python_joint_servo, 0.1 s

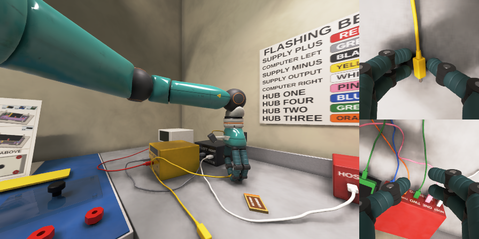R joints 118 74 -68 111 110 -100 -36, 447 -194 214, 0 0 -100, -21 98 0, 21, tips 0 -19 146, 12 19 147, -12 19 147. L joints 104 50 -79 80 -89 83 93, 582 139 17, 0 0 -100, 76 65 0, 18, tips 0 18 145, 12 -17 147, -12 -17 146. Torso joints 408. Base. Head 36 0. Camera 172 53 189, 81 59 0, 59 -81 0
right.servo_j([2.068, 1.299, -1.188, 1.936, 1.927, -1.737, -0.635])
right.gripper.move(0.021)
right.move_thumb(0.000, -0.019, 0.146)
right.move_index(0.012, 0.019, 0.147)
right.move_middle(-0.012, 0.019, 0.147)
left.servo_j([1.817, 0.872, -1.372, 1.396, -1.547, 1.442, 1.628])
left.gripper.move(0.018)
left.move_thumb(0.000, 0.018, 0.145)
left.move_index(0.012, -0.017, 0.147)
left.move_middle(-0.012, -0.017, 0.146)
torso.move(0.408)
base.move(0.000, 0.000, 0.000)
head.move(0.629, 0.000)

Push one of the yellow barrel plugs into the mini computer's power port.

right.move_index(0.012, 0.018, 0.147)
right.move_middle(-0.012, 0.018, 0.147)
left.servo_j([1.816, 0.872, -1.373, 1.395, -1.546, 1.442, 1.627])
left.gripper.move(0.017)
left.move_thumb(0.000, 0.018, 0.146)
left.move_middle(-0.012, -0.016, 0.146)
head.move(0.627, 0.000)
